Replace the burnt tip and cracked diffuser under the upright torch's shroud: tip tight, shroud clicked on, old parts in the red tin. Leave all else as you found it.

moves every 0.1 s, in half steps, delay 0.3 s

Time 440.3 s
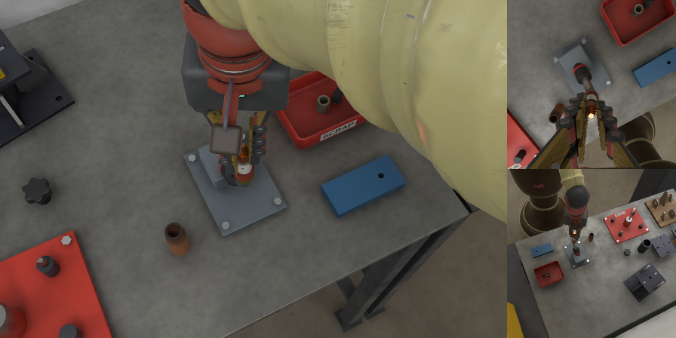C564 R498638323501600499599499485012e535516240

R503496501500612500500
R503496501500614500500
R503496501500612500500
R502496499500612500500
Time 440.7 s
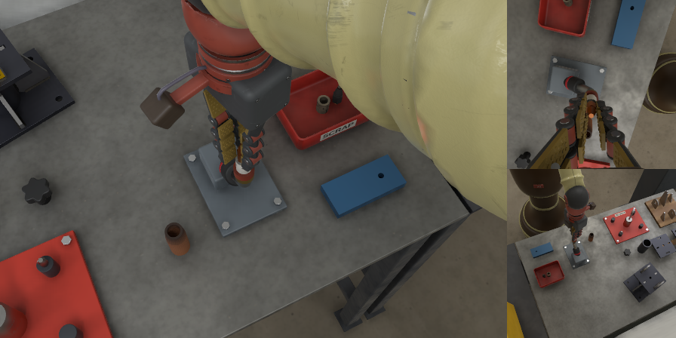C564 R498638324500600499558499419012e535516240

R503496498500612500500
R503496498500612500500
R503496498500612500500
R503496498500588500500
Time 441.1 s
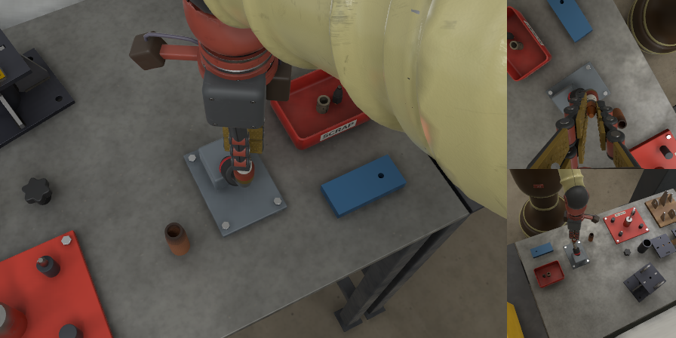C564 R497638324500600499482499402012e535516240

R503496498500546500500
hold
hold
hold
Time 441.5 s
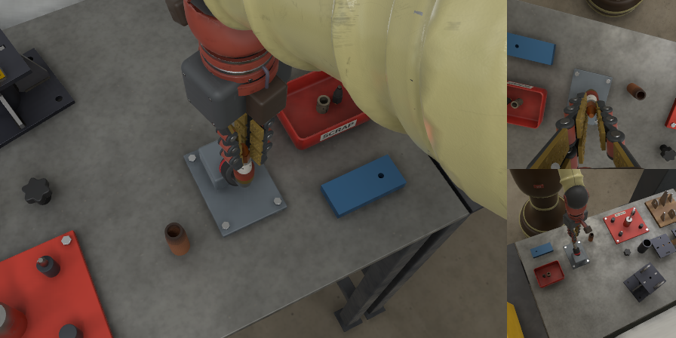C564 R497638324500600500424500436012e535516240

R503496498500500500514
R503496498500500500511
hold
hold
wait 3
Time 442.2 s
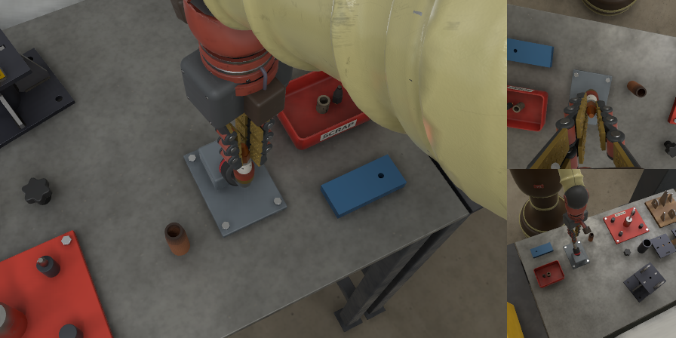C564 R497638324500600500422500437013e535516240

hold
R501496497500476500500
R502496499500434500500
R503496498500400500500
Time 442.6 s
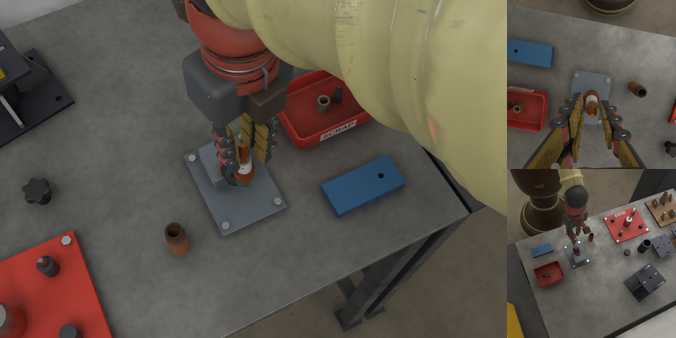C564 R498638324500600500422500437023e535516240

R503496498500388500500
R502496496500388500500
R501496497501388502500
R502496499501388502500
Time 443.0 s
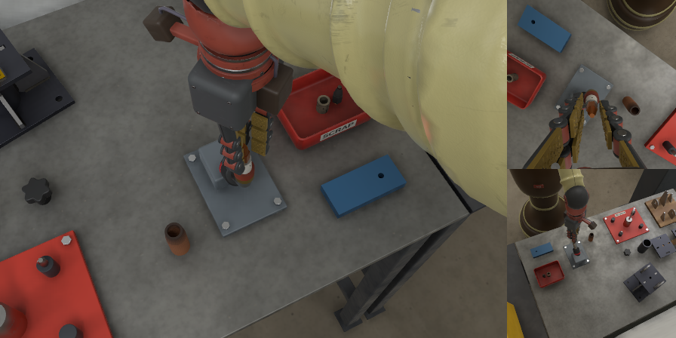C564 R498638324500600499462500407023e535516240

R503496498500388500500
R503496498502388499500
R503496498500388500500
R503496498500388500500
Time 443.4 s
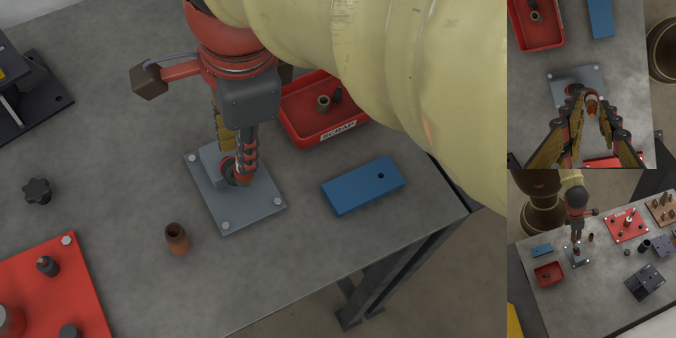C564 R498638324500600500541500409023e535516240

R502496499500388500500
R501496497501388502500
R501496497501388502500
R503496498502388499500
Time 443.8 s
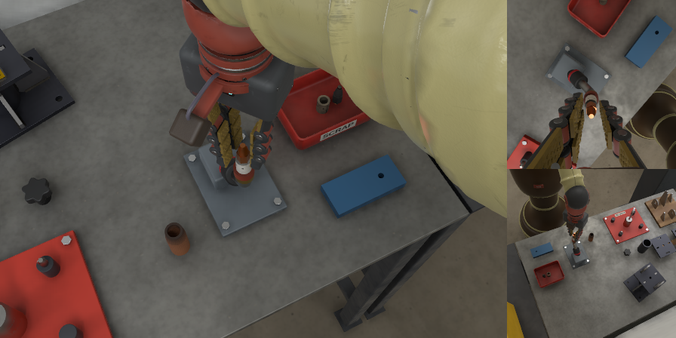C564 R498638324501600500594499466023e535516240

R503496498502386499500
R503496498500386500500
R503496498500388500500
R502496499501388502500
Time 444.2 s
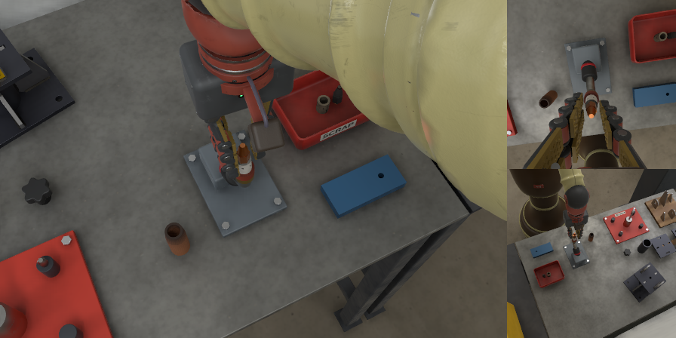C564 R498638324501600500590499544023e535516240

R501496497503388501500
R503496498502388499500
R503496498502388499500
R502496499500388500500
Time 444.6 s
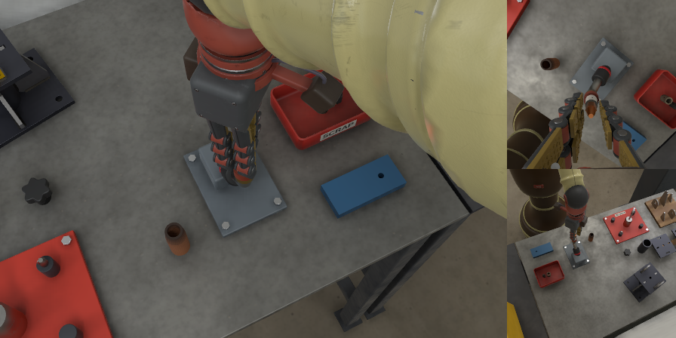C564 R498638324500600500530500595023e535516240

R501496497500388500500
R502496499500388500500
R503496498501388502500
R503496498501412502500
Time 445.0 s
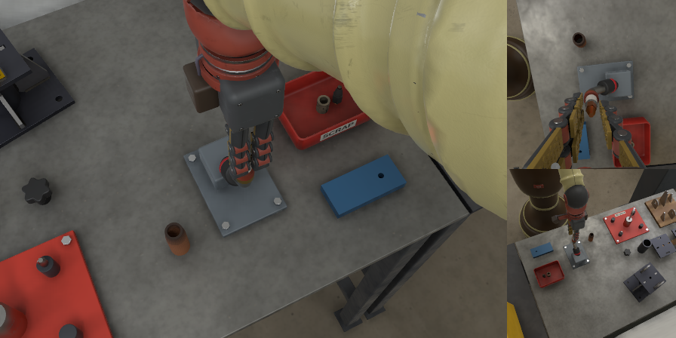C564 R498638324500600500452500588023e535516240

R502496496500454500500
hold
hold
hold
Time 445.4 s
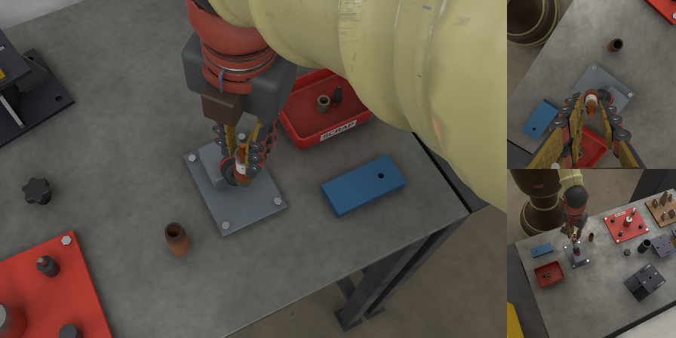C564 R498638324499600500407500538023e535516240

R503496498501500502477
hold
hold
hold
hold
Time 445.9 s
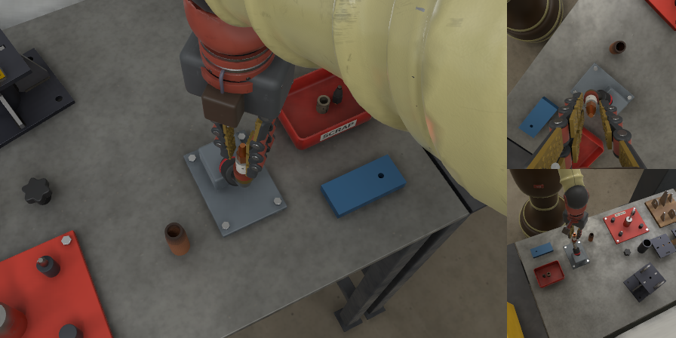C564 R498638324500600500407500536023e535516240

hold
hold
hold
hold
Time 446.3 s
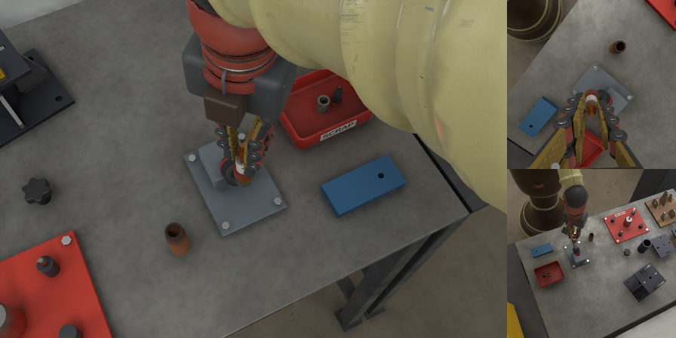C564 R498638324499600500407499536014e535516240

hold
hold
hold
R502496499500524500500
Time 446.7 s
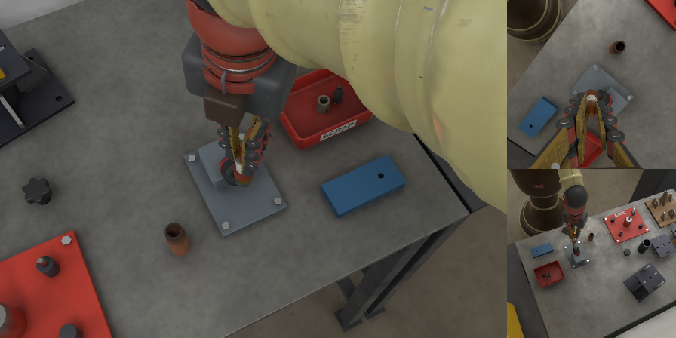C564 R498638324499600500407499536012e535516240

R502496499500564500500
R502496499500596500500
R502496499500608500500
R502496499500608500500
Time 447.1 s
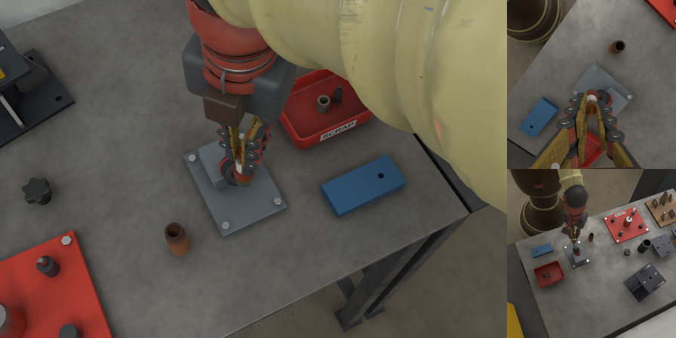C564 R498638324499600500409499541012e535516240

R502496499498608501500
R502496499498608501500
R502496499498608501500
R502496499498608501500
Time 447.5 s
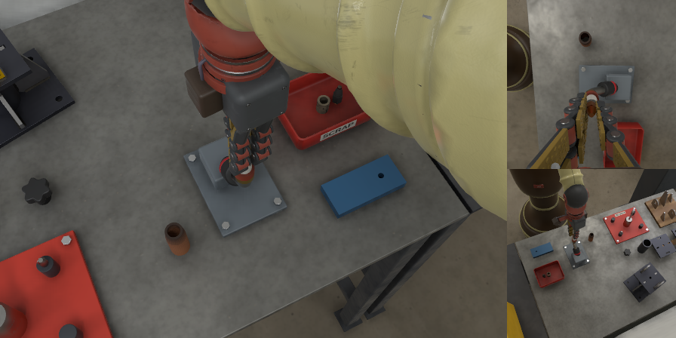C564 R498638324500600501459499591012e535515239

R502496499498610501500
R502496499498610501500
R502496499498608501500
R502496499498608501500
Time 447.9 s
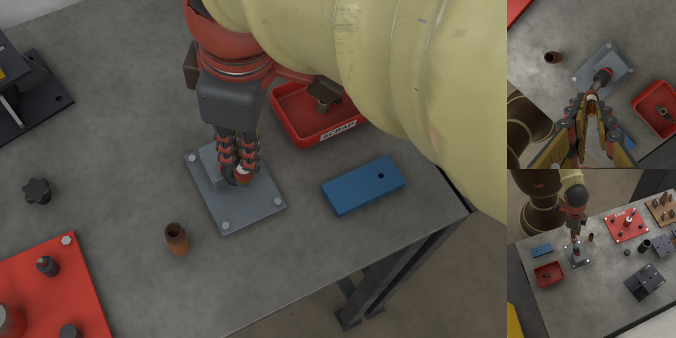C564 R498638324500600501534499594012e535516239

R502496499499608503500
R502496499499608503500
R502496499499610503500
R502498499501610502500
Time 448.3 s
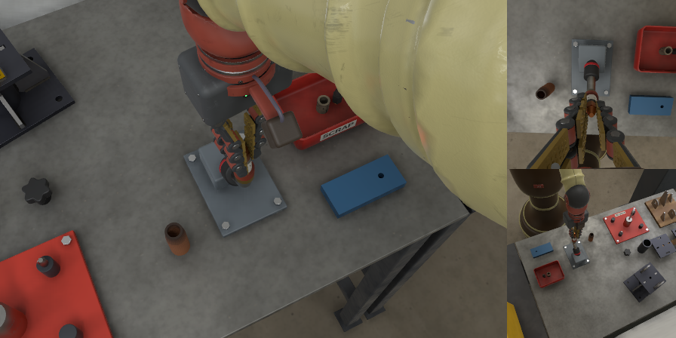C564 R498638324501600500590499543012e534516240

R502498499501608502500
R502498499501590502500
R502496499501562502500
R502496499501540502500
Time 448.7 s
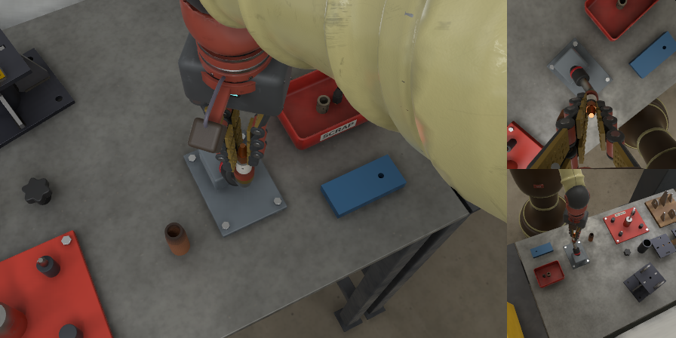C564 R498638324501600499594499467012e534516240

R502496499501530502500
R502496499501524502500
R502496499501518502500
R502496499501512502500
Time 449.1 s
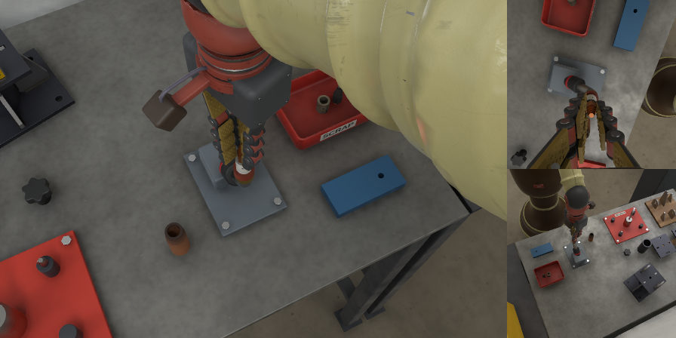C564 R498638324501600499568499426012e535516240

R502496499500510500500
R503496498500498500500
hold
hold
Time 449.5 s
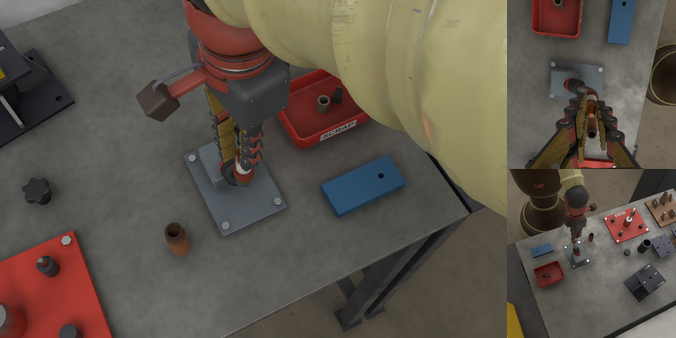C564 R498638324500600499557499418012e535516240

hold
hold
R502496499500510500500
R502496499500522500500
R503496498500530500500
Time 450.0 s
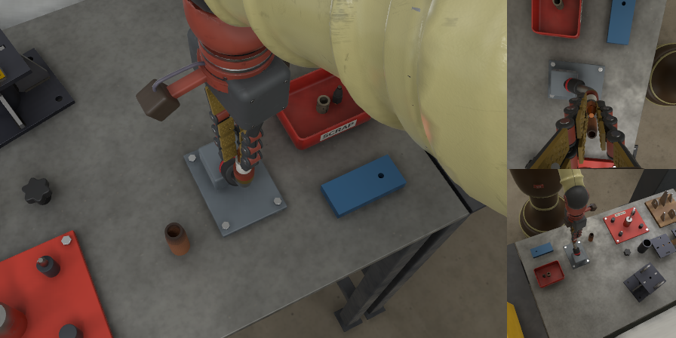C564 R498638324500600499558499418012e535516240

R502496499500530500500
R502496499500498500500
hold
hold
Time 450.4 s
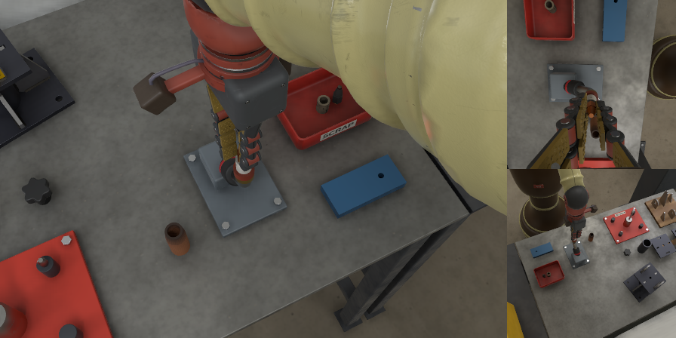C564 R498638324500600499548499412012e535516240

hold
hold
R502496499501498502531
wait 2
R503496498500500500500
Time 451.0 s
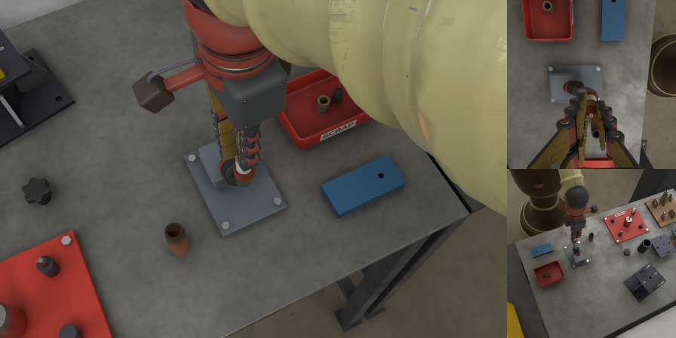C564 R498638324500600499548499412011e535516240

hold
hold
hold
hold
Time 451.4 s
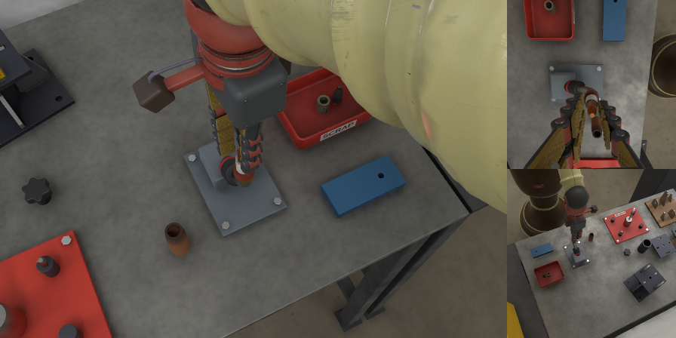C564 R498638324500600499549499413024e535516240

hold
R501486497
R501472497500498500500
R501452497500484500500
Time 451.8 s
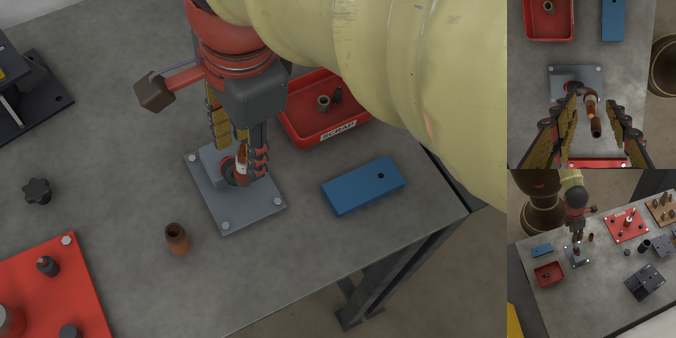C564 R498638324500600499549499413043e535516240

R502440496500464500500
R493440492501440502500
R479452484501422502500
R461472472502412499500
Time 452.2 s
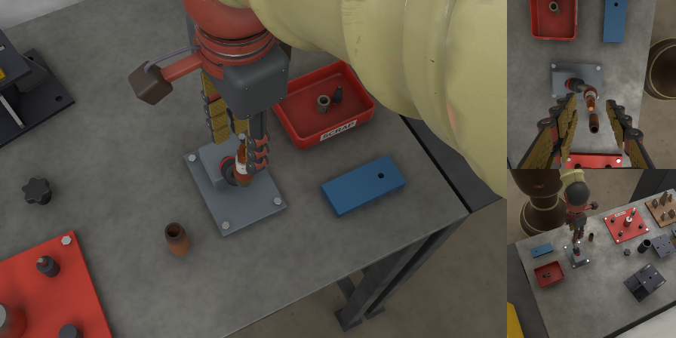C564 R497632323500600499555499417043e535514239

R445488460502410499500
R434500452500408500500
R431506452499408503500
R441522457499410503500
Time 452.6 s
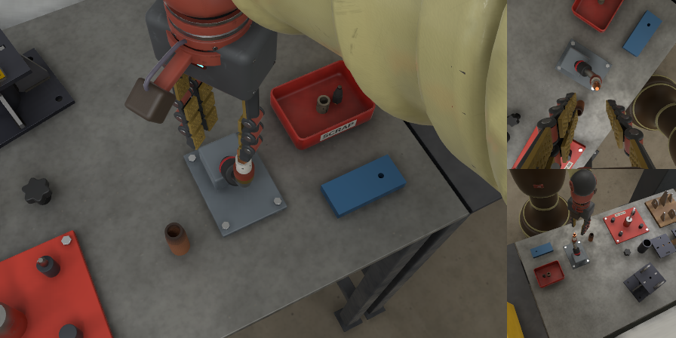C564 R492624320501600500591500459043e535511234

R455542466501412502500
R474564478501424502500
R489578488500442500500
R499582494500468500500
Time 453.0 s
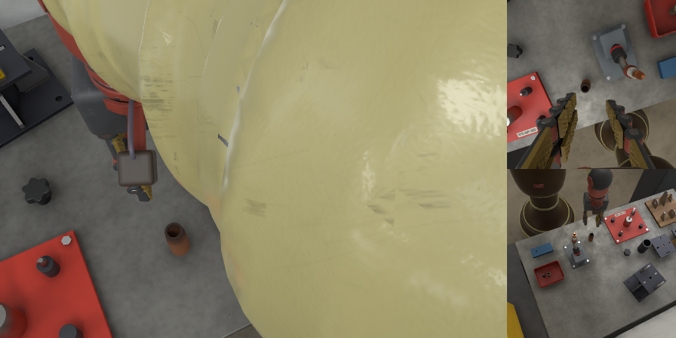C564 R478627311500600500597500523043e529511231

R501578497501488502500
R503566498
R503552498
R503534498
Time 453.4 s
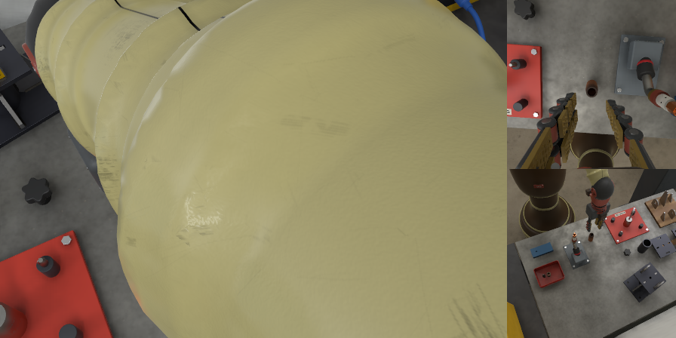C564 R475644309500600500583500555043e524517234

R503522498
R503510498
hold
hold
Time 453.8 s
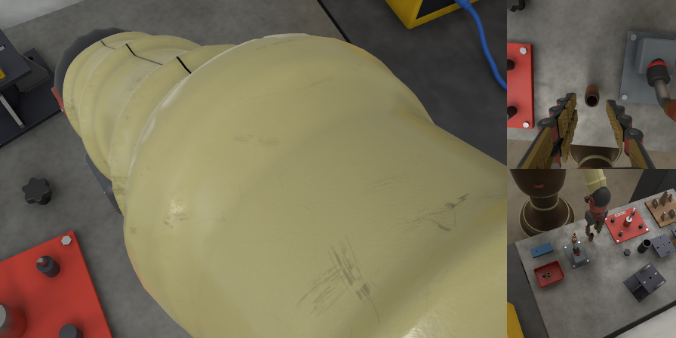C564 R475654309500600500583500555043e522522238

R502516499
R502538499
R503556498
R502556499
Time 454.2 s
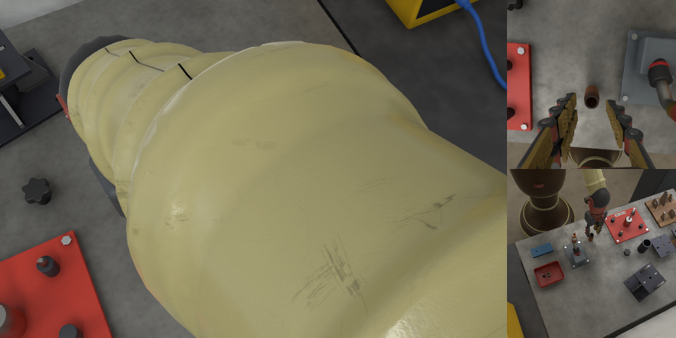C564 R475656309500600500583500555043e522522238

R503546498
R502530496
hold
R502502496
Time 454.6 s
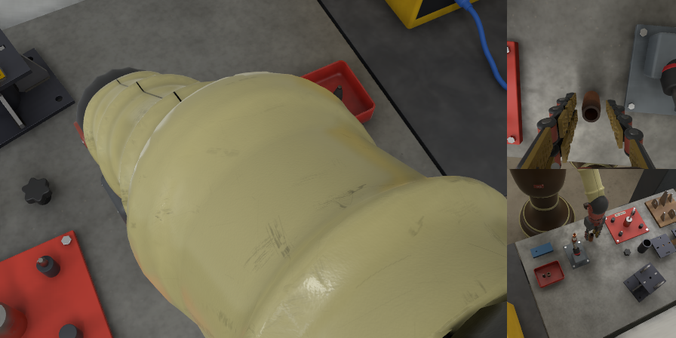C564 R475668309500600499583500555043e519528242

R502496499
hold
R502496499500500500475
R502496499
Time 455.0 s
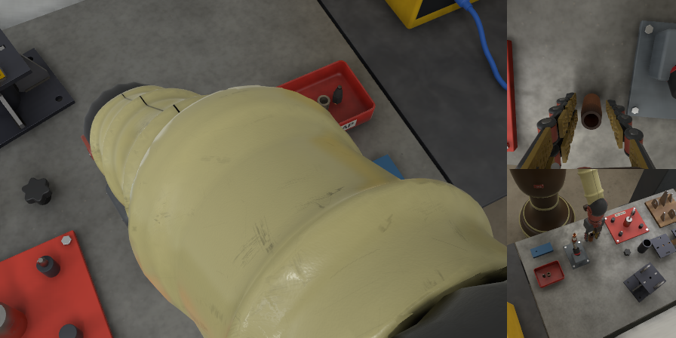C564 R475671309500600500583500555043e518530243

hold
hold
hold
hold
hold
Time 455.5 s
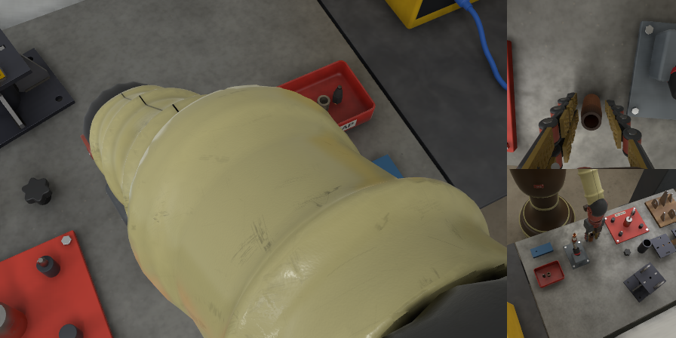C564 R475671309500600500583500555037e518530244

hold
hold
hold
R503492498
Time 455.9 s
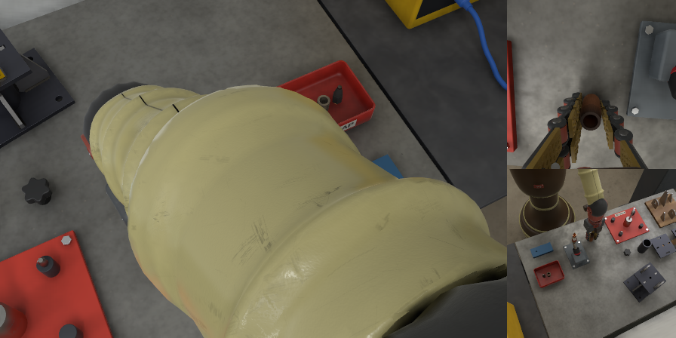C564 R475671309500600500583500555026e518530244

R502478499
R502458499
R502428499
R502406496
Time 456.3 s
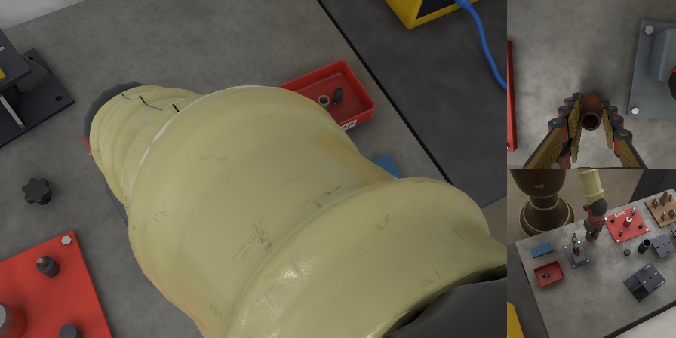C564 R475670309500600500583500555025e518530243

R502390499
R502388499
R502388499
R503390501
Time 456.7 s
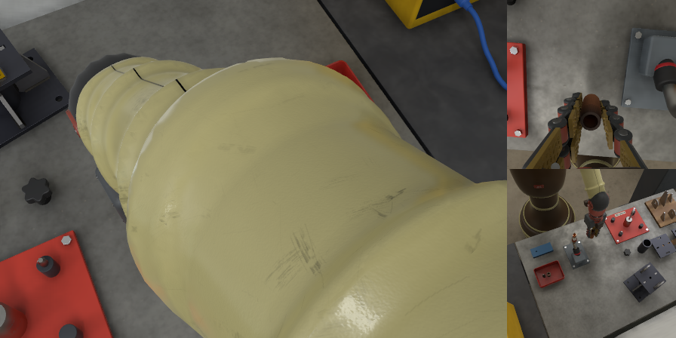C564 R475658309500600500583500555025e521523239

R510392506
R523400512
R547426526
R567452541
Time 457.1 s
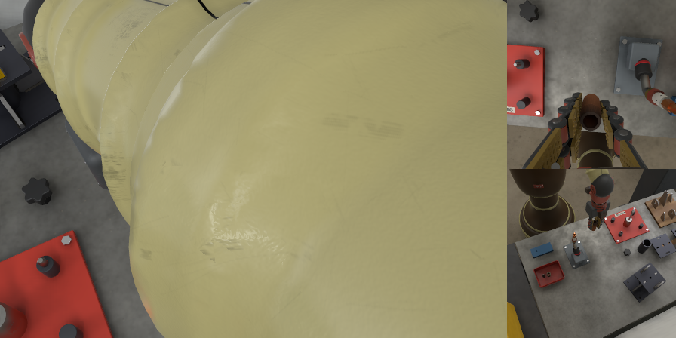C564 R475636309500600500583500555025e526514232

R579476550
R580492551
R567510541
R547524526
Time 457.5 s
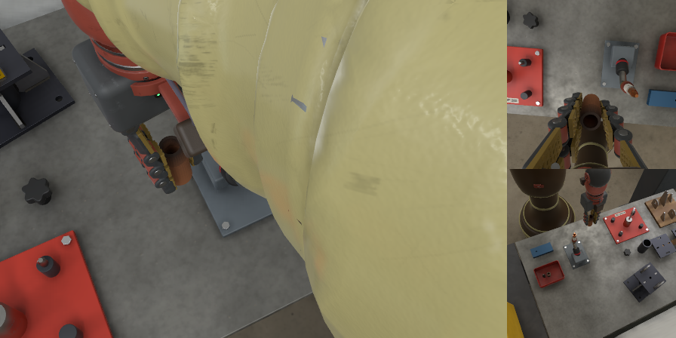C564 R483621314500600500583501555025e532509230

R525532511
R510534501
R503532498
R502528496
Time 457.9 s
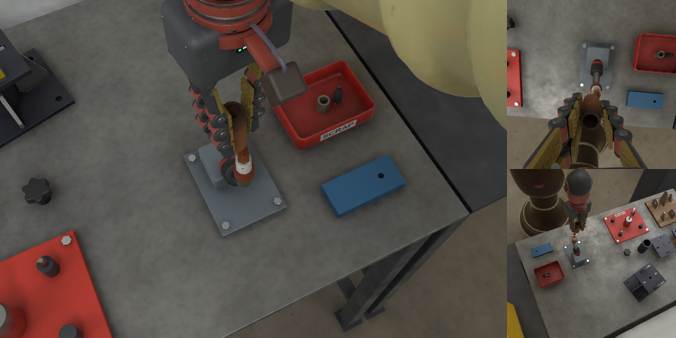C564 R497623323499600499583501555025e537511235

R503522498
R503518498
hold
hold
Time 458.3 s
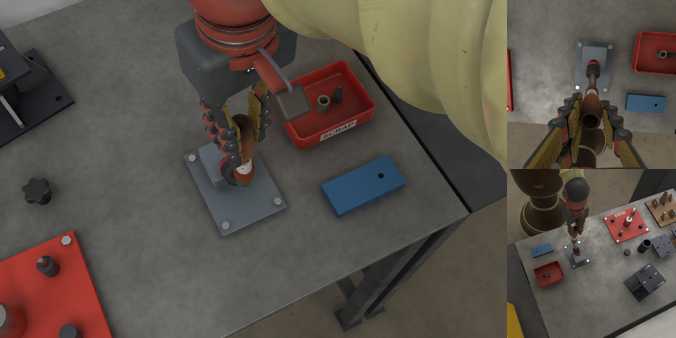C564 R498630324500600500583500555025e536513238

R501496497
hold
hold
R503496498
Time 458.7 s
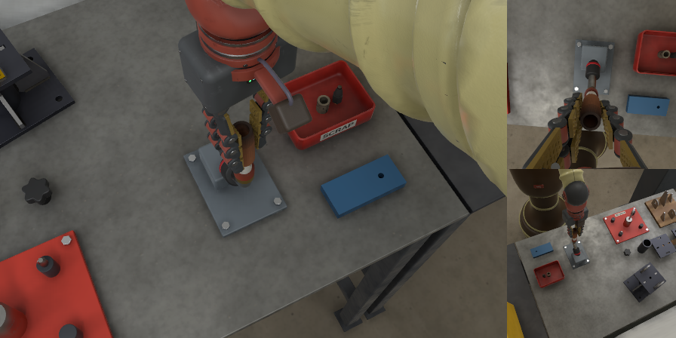C564 R498633324500600500583500555025e536514238

R503498498
R504502500
R504506500
R502508499
R502508499
